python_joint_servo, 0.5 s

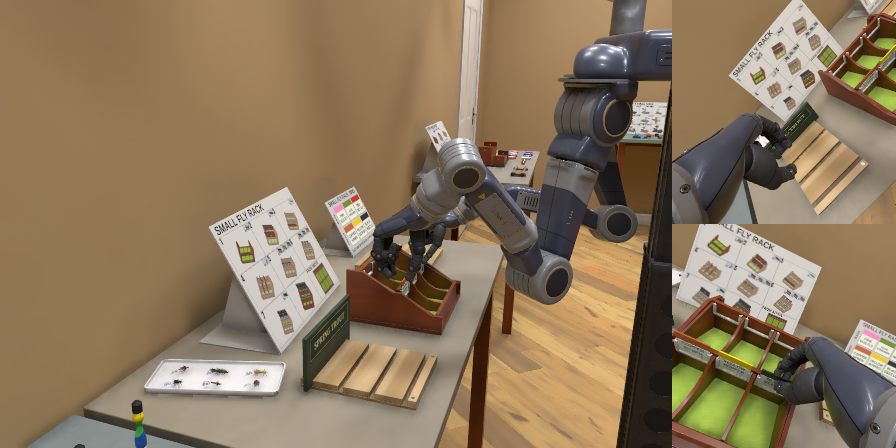R joints 42 -16 -60 108 -12 -49 19, 436 -21 108, 19 28 -94, 98 -1 20, 1, tips 15 39 125, 24 56 125, 8 54 124, -10 43 56, -22 42 51. L joints 46 21 5 113 34 -112 -46, 376 394 219, 0 0 -100, -97 24 0, 24, tips 15 -27 124, 23 -66 126, 7 -66 125, -10 -40 66, -22 -39 59. Torso joints 722. Base. Camera 112 1344 576, 37 -89 -26, -93 -38 0
right.servo_j([0.728, -0.274, -1.043, 1.888, -0.210, -0.855, 0.326])
right.gripper.move(0.001)
right.move_thumb(0.015, 0.039, 0.125)
right.move_index(0.024, 0.056, 0.125)
right.move_middle(0.008, 0.054, 0.124)
right.move_ring(-0.010, 0.043, 0.056)
right.move_little(-0.022, 0.042, 0.051)
left.servo_j([0.800, 0.370, 0.087, 1.964, 0.595, -1.952, -0.795])
left.gripper.move(0.024)
left.move_thumb(0.015, -0.027, 0.124)
left.move_index(0.023, -0.066, 0.126)
left.move_middle(0.007, -0.066, 0.125)
left.move_ring(-0.010, -0.040, 0.066)
left.move_little(-0.022, -0.039, 0.059)
torso.move(0.722)
base.move(0.000, 0.000, 0.000)

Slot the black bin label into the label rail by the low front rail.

right.servo_j([0.727, -0.276, -1.040, 1.884, -0.210, -0.853, 0.325])
right.gripper.move(0.022)
right.move_thumb(0.015, 0.029, 0.125)
right.move_index(0.024, 0.065, 0.125)
right.move_middle(0.007, 0.068, 0.125)
right.move_ring(-0.010, 0.041, 0.063)
right.move_little(-0.021, 0.040, 0.056)
left.servo_j([0.801, 0.370, 0.087, 1.966, 0.596, -1.954, -0.795])
left.move_index(0.023, -0.067, 0.126)
left.move_ring(-0.010, -0.040, 0.065)
